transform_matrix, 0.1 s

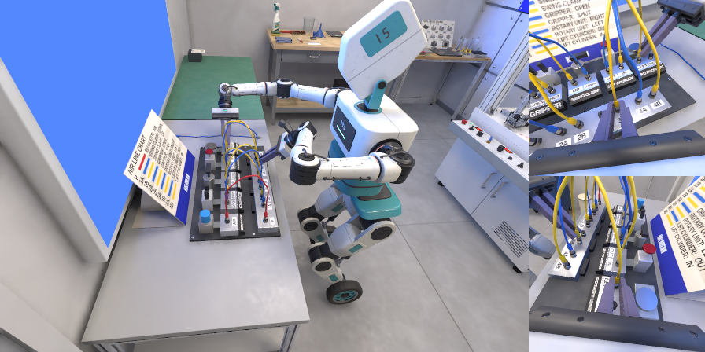R 599 -233 82, 1 71 -71, 100 -1 0, 11. L 451 -83 80, 68 -19 -71, -27 -96 0, 13. Base. Camera 587 862 816, -13 -75 -65, -99 12 6
right matrix: 0.006 1.000 0.008 0.599 0.707 -0.010 0.707 -0.233 0.707 0.001 -0.707 0.082; gripper: 0.011
left matrix: 0.683 -0.268 0.680 0.451 -0.189 -0.963 -0.191 -0.083 0.706 0.002 -0.708 0.080; gripper: 0.013
base: 0.000 0.000 0.000

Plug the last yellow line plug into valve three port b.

right matrix: 0.006 1.000 0.008 0.598 0.708 -0.011 0.706 -0.233 0.706 0.001 -0.708 0.084; gripper: 0.024
left matrix: 0.684 -0.268 0.679 0.450 -0.189 -0.963 -0.191 -0.082 0.705 0.002 -0.709 0.081; gripper: 0.024
